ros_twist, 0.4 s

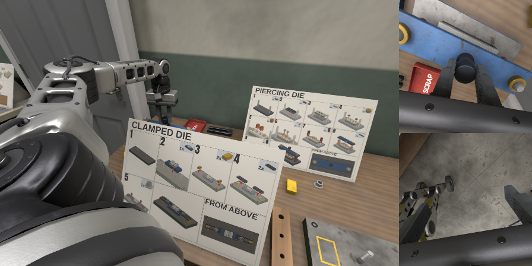R 304 -461 370, 0 0 -100, 0 -100 0, 110. L 363 640 150, -1 0 -100, -67 74 0, 29. Base. Head 52 36. Camera 94 69 521, 50 64 -58, 79 -62 0

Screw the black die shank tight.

right_twist: {linear: {x: 0.000, y: 0.000, z: 0.000}, angular: {x: 0.00, y: 0.00, z: 0.00}}
right_gripper: {position: 0.110}
left_twist: {linear: {x: -0.001, y: 0.001, z: -0.002}, angular: {x: -0.01, y: 0.00, z: 0.02}}
left_gripper: {position: 0.044}
cmd_vel: {linear: {x: 0.000, y: 0.000}, angular: {z: 0.000}}
head: {pan: 0.00, tilt: 0.00}
